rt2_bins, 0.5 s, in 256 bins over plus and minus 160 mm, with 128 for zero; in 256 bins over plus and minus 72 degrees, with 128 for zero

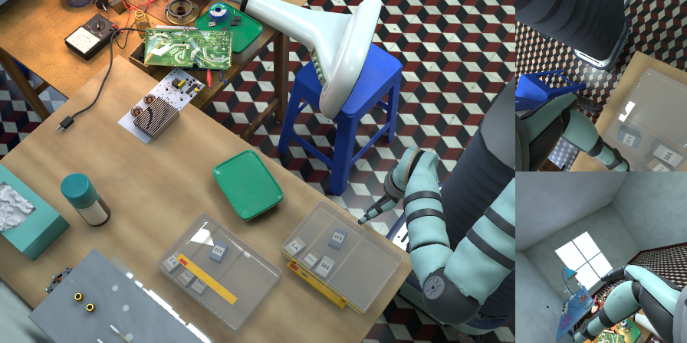R 446 79 580, 76 64 -12, 65 -76 3, 81, tips 13 -10 103, 18 89 104, 3 89 105. L 245 350 83, 30 73 -61, 0 64 76, 81, tips 12 10 103, 18 -89 104, 4 -90 105. Camera 111 849 1254, 31 -33 -89, -78 -63 -4

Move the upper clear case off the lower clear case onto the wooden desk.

0 128 128 128 128 128 128 0 128 128 128 128 128 128 128 128 128 128 119 160 136 128 128 0 128 128 128 128 128 128 128 128 128
